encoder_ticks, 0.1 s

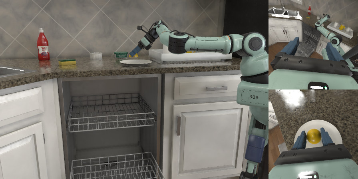R joints 54 72 -112 86 -43 -89 -69, -13 -816 795, 29 -67 -68, -92 -39 0, 50. L joints 0 5 2 94 51 93 76, 316 56 1070, -20 -94 -29, -98 21 -2, 94. Torso joints 336. Camera 1201 8 946, -80 -54 -25, -56 83 -1
2662,2863,770,3030,1554,1032,1258,50,2046,2105,2076,3115,2632,3103,2913,94,336

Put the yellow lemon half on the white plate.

2659,2894,795,3075,1581,1019,1211,47,2045,2107,2076,3110,2632,3104,2915,94,335
